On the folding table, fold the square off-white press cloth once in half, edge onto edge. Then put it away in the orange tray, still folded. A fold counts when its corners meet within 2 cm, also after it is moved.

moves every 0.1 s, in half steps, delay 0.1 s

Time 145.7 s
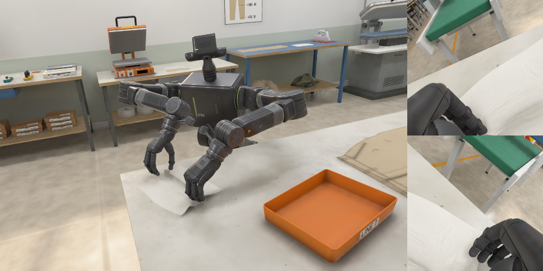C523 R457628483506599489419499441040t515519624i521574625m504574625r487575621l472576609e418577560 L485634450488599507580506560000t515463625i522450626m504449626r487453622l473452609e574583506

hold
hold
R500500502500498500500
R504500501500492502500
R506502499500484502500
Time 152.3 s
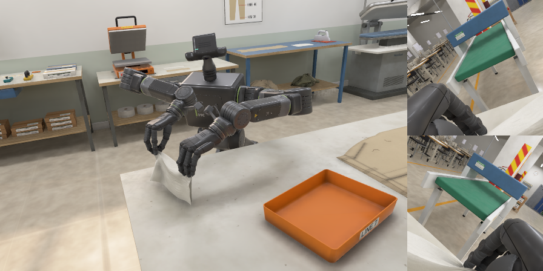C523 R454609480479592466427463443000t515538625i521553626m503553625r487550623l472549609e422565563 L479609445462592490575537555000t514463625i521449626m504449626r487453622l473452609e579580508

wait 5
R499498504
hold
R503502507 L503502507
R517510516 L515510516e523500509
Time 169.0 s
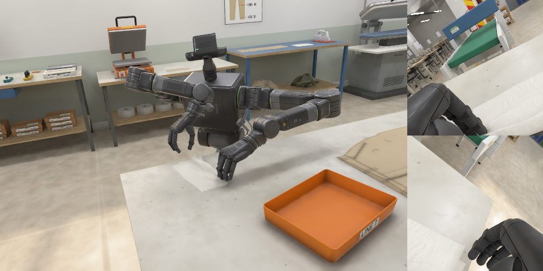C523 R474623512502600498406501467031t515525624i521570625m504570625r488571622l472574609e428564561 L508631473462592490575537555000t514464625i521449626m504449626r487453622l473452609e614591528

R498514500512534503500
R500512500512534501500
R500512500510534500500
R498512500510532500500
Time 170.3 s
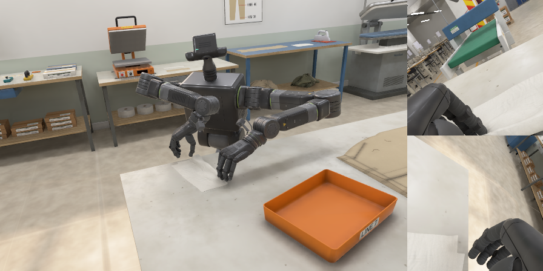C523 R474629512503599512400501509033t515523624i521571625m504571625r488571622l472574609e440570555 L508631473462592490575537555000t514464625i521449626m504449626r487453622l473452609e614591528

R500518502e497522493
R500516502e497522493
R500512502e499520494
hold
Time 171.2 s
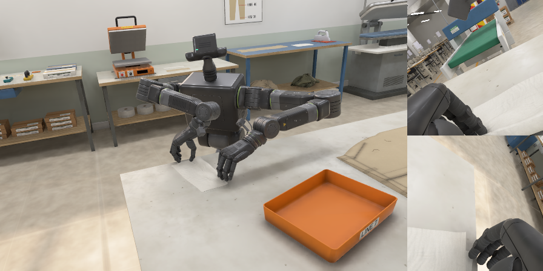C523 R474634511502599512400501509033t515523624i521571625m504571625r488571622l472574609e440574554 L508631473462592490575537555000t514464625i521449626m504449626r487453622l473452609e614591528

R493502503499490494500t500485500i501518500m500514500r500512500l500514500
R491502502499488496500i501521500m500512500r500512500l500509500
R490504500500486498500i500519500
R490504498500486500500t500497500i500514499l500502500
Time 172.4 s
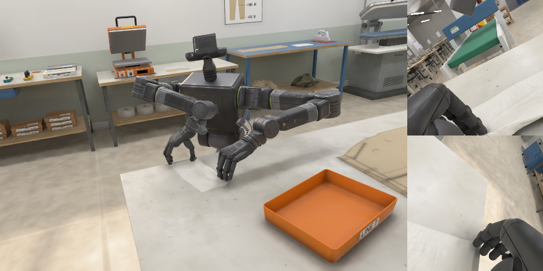C523 R470634510500599512401502489067t515507624i520591625m504587625r488587622l472589609e435573555 L508631473462592490575537555000t514464625i521449626m504449626r487453622l473452609e613591527

Ri502496500
Ri502496500
hold
Ri501496500
hold
Ri501495501
R502502502500496498500 L503498507
R502502502501494496500e492512498 L504500509
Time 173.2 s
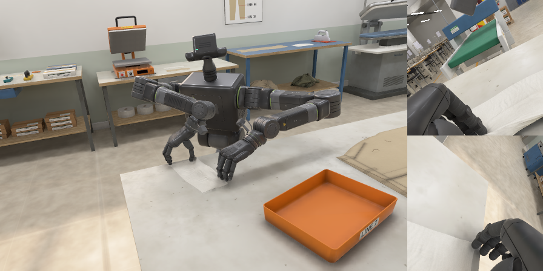C523 R470634510500599512401501488065t515507624i522588625m504587625r488587622l472589609e434573555 L508631473462592490575537555000t514464625i521449626m504449626r487453622l473452609e614591528

R502502500501492496500i500495500e490516498 L506502510
R500504500500492498500e493518496 L506504510
R500504500500492498500e495514497 L506504510
R502502500500494498500 L506502510
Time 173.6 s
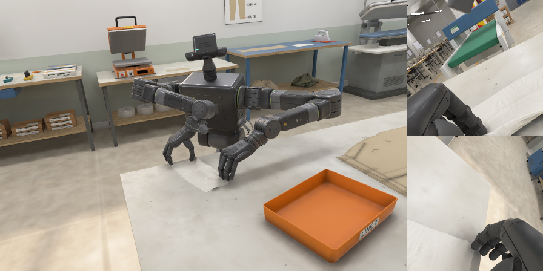C523 R470634509500599512401502483064t515507624i521586626m504587625r488587622l472589609e433574555 L509632475462592489575537555000t514464625i521449626m504449626r487453622l473452609e615592529

L503500507
Ri501498500
hold
Ri501499500
R500500502
R500482502
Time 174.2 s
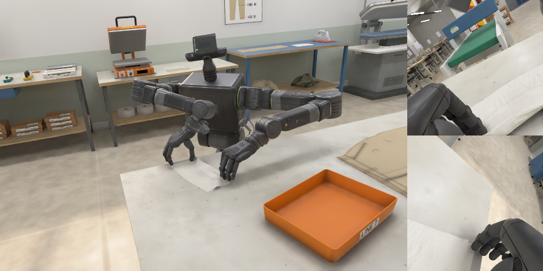C523 R470634509499599512402502481064t515507624i521585625m504587625r488587622l472589609e433575555 L510633476462592490575537555000t514464625i521449626m504449626r487453622l473452609e616592530

R500462502500496498500
R498452502498486498500i500501500
R496456501497474497500i499502500 L499496504
R494468501497466497500
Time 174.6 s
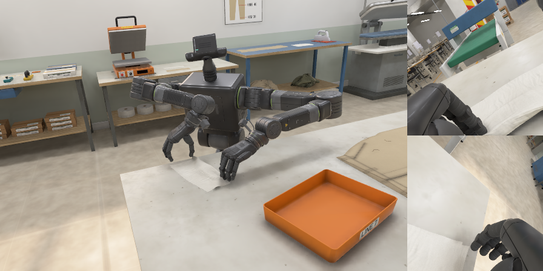C523 R470628509500599512403503477064t515507624i522585625m504587625r488587622l472589609e432572556 L510633476462592490575537555000t514464625i521449626m504449626r487453622l473452609e616592530

R492480498497464497500e476474517
R492488498498462498500e481468520
R492490498498462498500e477472522
R492496500497462497500e470492516
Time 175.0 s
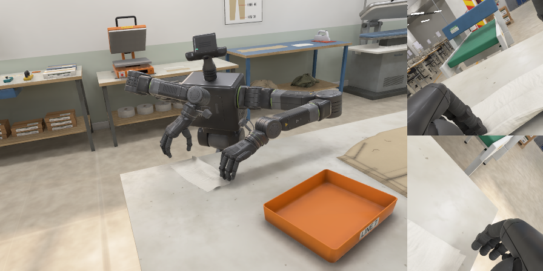C523 R469623508499599510412504452064t515507624i521586625m504587625r488587622l472589609e427566560 L510632476462592490575537555000t514464625i521449626m504449626r487453622l473452609e616592530

R492494498497462497500
R492496500497462497500
R494496499497462497500
R494498499497462497500
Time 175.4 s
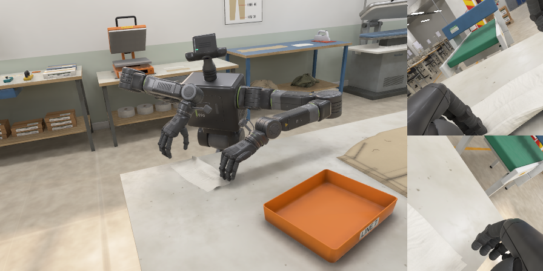C523 R467623507498600508429504430064t515507624i521586625m504587625r488587622l472589609e420565564 L510633476462592490575537555000t514464625i521449626m504449626r487453622l473452609e616592530

R492498498496462499500e460518514
R492498500496462499500e461522512
R492496500497462497500
R492496498497462497500
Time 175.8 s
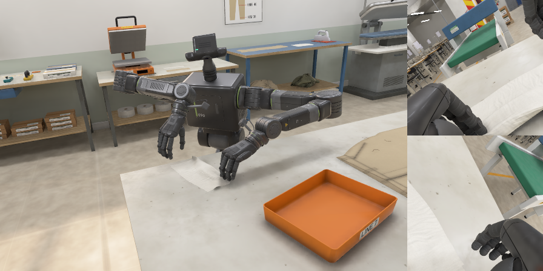C523 R466623507497600505451503413064t515507624i521586625m504587625r488587622l472589609e412567567 L510633476462592490575537555000t514464625i521449626m504449626r487453622l473452609e616592530

R492498498497464497500
R494498499497464497500
R492498500498462498500
R492498500498462498500
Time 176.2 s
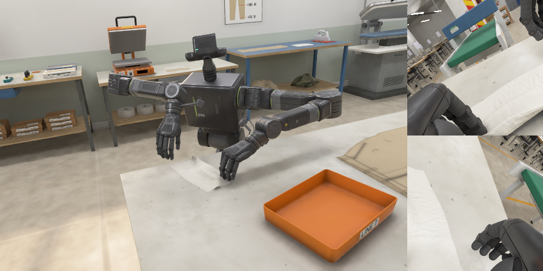C523 R465622506498600502476501403064t515507624i521586625m504587625r488587622l472589609e404571572 L510633476462592490575537555000t514464625i521449626m504449626r487453622l473452609e616592530

R492498498497462497500
R492498498497464497500
R492498498497464497500
R494498499498468498500
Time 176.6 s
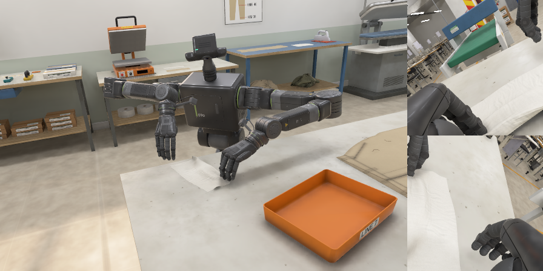C523 R463622505499600500504500400064t515507624i521586625m504587625r488587622l472589609e398575576 L510633476462592490575537555000t514464625i521449626m504449626r487453622l473452609e616592530

R494500501498474498500
R496498501498486498500
hold
hold
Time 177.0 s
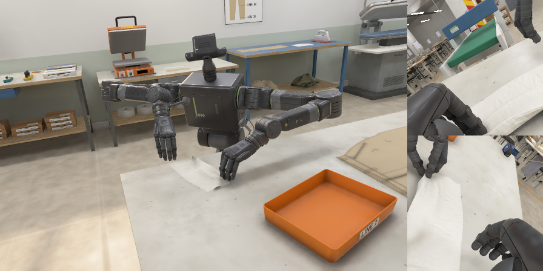C523 R462623504501600499522498402064t515507624i521586625m504587625r488587622l472589609e394578578 L510633476462592490575537555000t514464625i521449626m504449626r487453622l473452609e616592530

R500504502498498502500t500504500i500497500m500497500r500498500l500499500
R498510500497496503500t500510500i500492500m500492500r500492500l500493500
R498514498497496503500t500513500i500488500m500488500r500488500l500489500
R500512498497496503500t500512500i500488500m500488500r500488500l500490500
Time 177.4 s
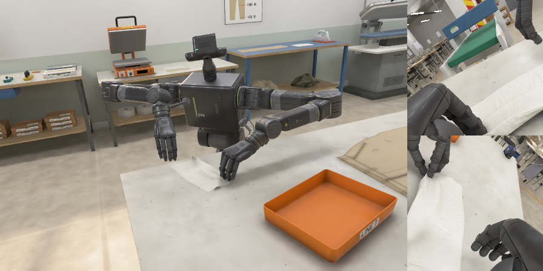C523 R462624504499600497524498403053t515513624i521581625m504581625r488582622l472584610e394579578 L510633476462592490575537555000t514464625i521449626m504449626r487453622l473452609e616592530

R500512498497496503500t500502500i500496500m500496500r500494500
R498512500497496503500t501506499i500497499m500499499r500494500l500494500
R498512500t500499500i500498500m500498500r500497500l500499500
R498512500497498503500t500502500i500496500m500495500r500497500l500496500
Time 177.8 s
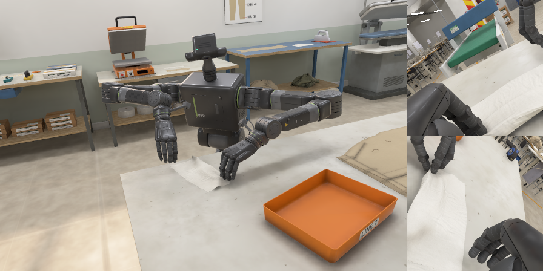C523 R462627503497600496526497404038t515521624i521573625m504574625r488573622l472575610e394580577 L510633476462592490575537555000t514464625i521449626m504449626r487453622l473452609e616592530

R500512498497496503500t500502501
R500512498497496503500
Rt500509498i500495499m500498499
Rt500501500i500499500m500499500
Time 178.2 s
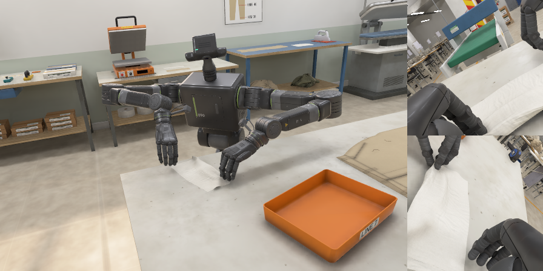C523 R462630502495600494529496404031t515523624i521569625m504569625r488570622l472572610e394582577 L510633476462592490575537555000t514464625i521449626m504449626r487453622l473452609e616592530

Ri500501500
Rm500501501
R500500502
R497508503496500499500
R497516503494500499500
